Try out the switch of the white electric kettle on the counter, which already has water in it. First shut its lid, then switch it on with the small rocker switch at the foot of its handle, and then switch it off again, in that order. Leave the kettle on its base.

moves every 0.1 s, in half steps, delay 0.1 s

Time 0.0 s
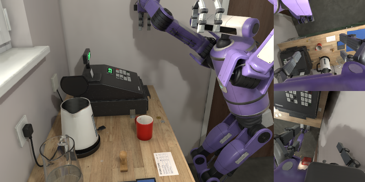C525 R512552604500600500490500599128e534530533 L560530448500600500510500400128e623510411

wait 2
L498500493501496501500
L495502485502490504500
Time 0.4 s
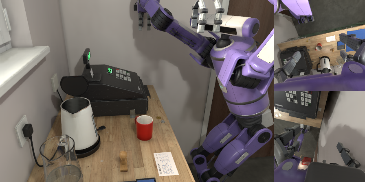C525 R512552604500600500490500600128e534530533 L560530448500600500510500400128e623510411

L492504476502484507500
L491506469503480508500e515514481
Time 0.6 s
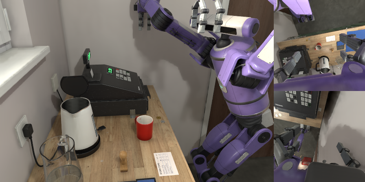C525 R512552604500600500490500600128e534530533 L559530446498600501514501401128e623511409

L486508462506474511500e519520477
L485512455507470513500e519528471
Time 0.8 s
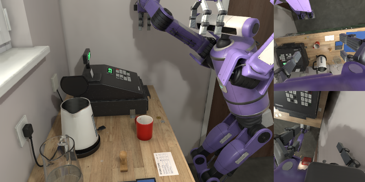C525 R512552604500600500490500600128e534530533 L558531443495600502521503402128e624513407

L480516448509466514500e517532467
L474520443512462514500e515536464
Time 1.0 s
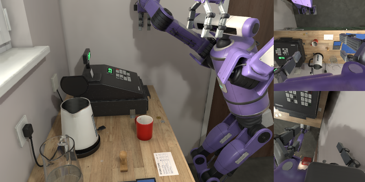C525 R512553604500600500490500600128e534530533 L556532438490599504532507406128e627516404

L470524441512458514500e510542460
L466530443513456515500e506548459
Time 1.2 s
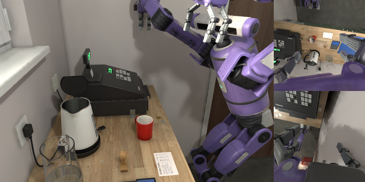C525 R512552604500600500490500600128e534530533 L554534432484598507545514412128e628520400

L459534445515456514500e502550460
L453538448516458512500e493552461
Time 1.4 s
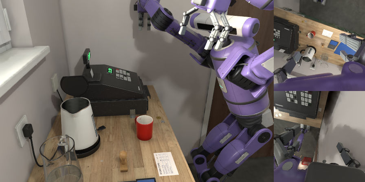C525 R512552604500600500490500599128e534530533 L550537425477597509559521422128e629525395

L446542455517458511500e486554462
L441546466517460511500e478554465
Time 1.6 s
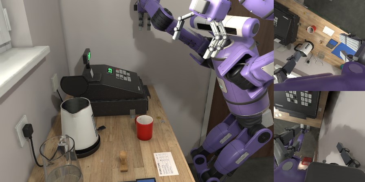C525 R512552604500600500490500599128e534530533 L545542419471595511570529435128e628531390

L433548478517462511500e468554467
L429544491519464509500e461550471
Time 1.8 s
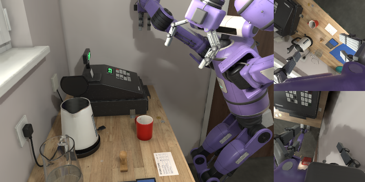C525 R512552604500600500490500600128e534530533 L538547415465593513578536449128e626538386

L425544504517466508500e454542479
L421540516516470509500e447538483
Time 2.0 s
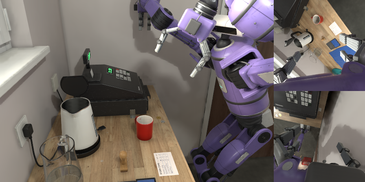C525 R512552604500600500490500600128e534530533 L528553414459590514584544467128e619546382

L422534531514474511500
L423526543513476510500e443524496
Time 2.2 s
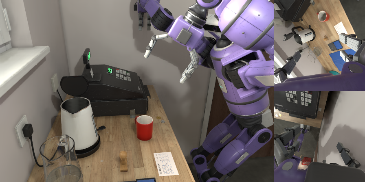C525 R512552604500600500490500600128e534530533 L519558416454587515585548479128e612550380

L427522552512480508500e439516500
L431514559509484511500e442508506
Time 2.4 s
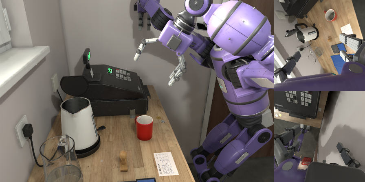C525 R512552604500600500490500600128e534530533 L513560420451586515585551487128e608551380

L438512563509486511500e448502509
L445506564509488511500e449496513
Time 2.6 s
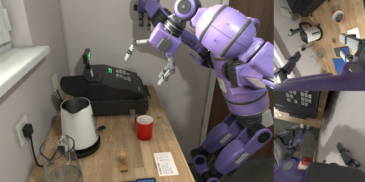C525 R512552604500600500490500599128e534530533 L503562428446583514583555497128e598552382

L452500562506490511500e454494514
L461498559505492510500e461488515
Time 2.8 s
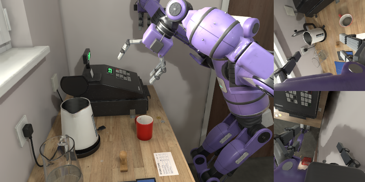C525 R512552604500600500490500600128e534530533 L498563433443581515582557501128e595551382

L466496556505492510500e466486515
L473496552505494510500e472486515
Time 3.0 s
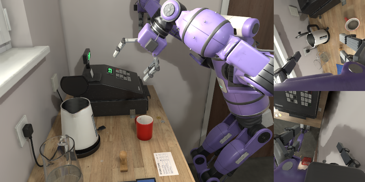C525 R512552604500600500490500600128e534530533 L492562442439578514579561506128e588549385

L481496543503498508500e479486513
L485494533503498506500e482490510
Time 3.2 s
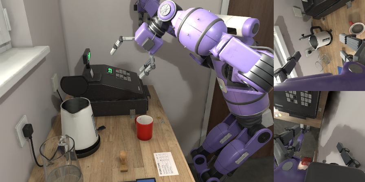C525 R512553604500600500490500600128e534530533 L489562447436576513577563508128e585548387

L488496524502498504500e487492507
L493500516
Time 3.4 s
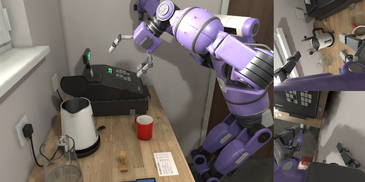C525 R512552604500600500490500600128e534530533 L488561451435575513576565510128e584547388

L497498509
hold
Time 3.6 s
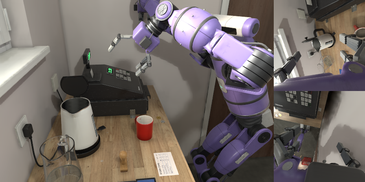C525 R512552604500600500490500599128e534530533 L487561452434574513575565510128e583547388

hold
hold
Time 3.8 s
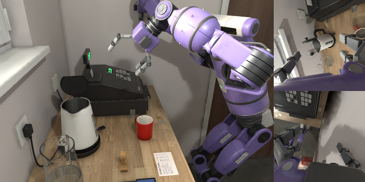C525 R512552604500600500490500600128e534530533 L487561452434574513575565510128e583547388

L483506512499492501460
L463512525496484502460
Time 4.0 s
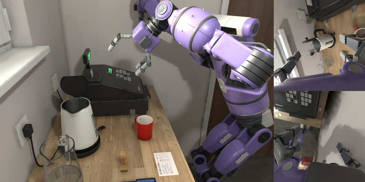C525 R512552604500600500490500600128e534530533 L487561452434574513575565510128e583547388

L446516540493480502460
L438518546492476503460
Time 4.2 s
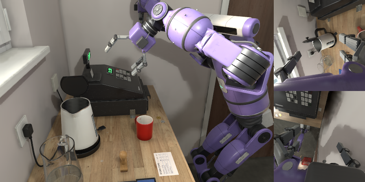C525 R512552604500600500490500599128e534530533 L480563457433574505574566515114e573546394

L433520547490472505460
L435520546490472505460
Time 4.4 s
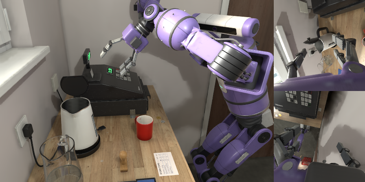C525 R512552604500600500490500599128e534530533 L474565461432573497572567519088e568545397

L436518547490474505460e426486579
L436518547492474506460
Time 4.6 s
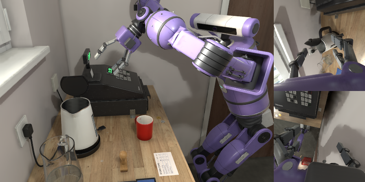C525 R512552604500600500490500600128e534530533 L467567466432572488569569524086e558545405

L435518546492472506460
L435520546492472503460
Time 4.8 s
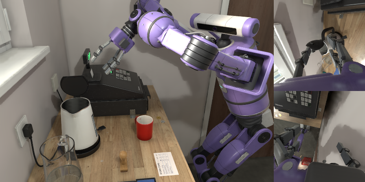C525 R512552604500600500490500600128e534530533 L458570472433570476564571530044e547543419

L435522540492474503460
L434524529490476505476
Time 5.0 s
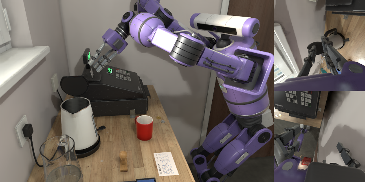C525 R512552604500600500490500599128e534530533 L452572476435570469561572533020e543543425

L443526502493482504500
L455528477497490503500
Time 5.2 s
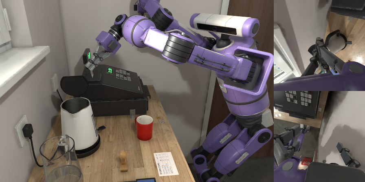C525 R512552604500600500490500599128e534530533 L445574478437568461557574536000e538545436

L469530451
L478526438
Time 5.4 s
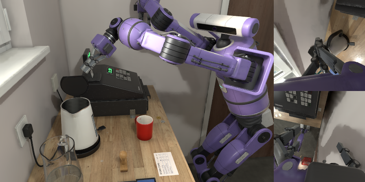C525 R512552605500600500490500600128e534530533 L440579473438567459556574537000e536548437

L491518437
L501512441
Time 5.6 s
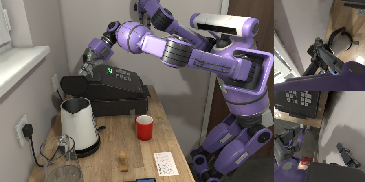C525 R512552604500600500490500600128e534530533 L439580468438567459556574537000e536549435

L505512445
L508518445
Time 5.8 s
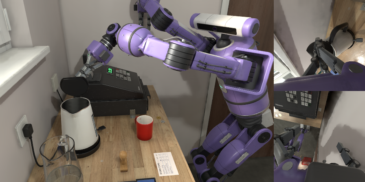C525 R512552604500600500490500600128e534530533 L440581461438567459555574537000e538550430

L508532447
L507544452
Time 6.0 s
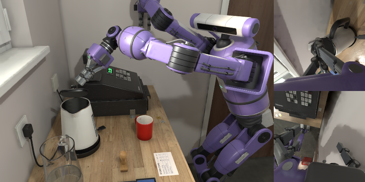C525 R512552604500600500490500599128e534530533 L441584455438567459555574537000e540551425

L505558466
L504560482
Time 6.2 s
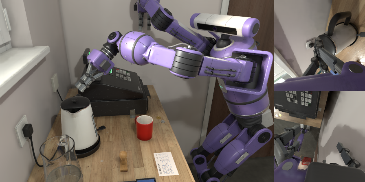C525 R512552604500600500490500600128e534530533 L441590450438567459555574537000e542553420

L501550493
L500536500e500510497
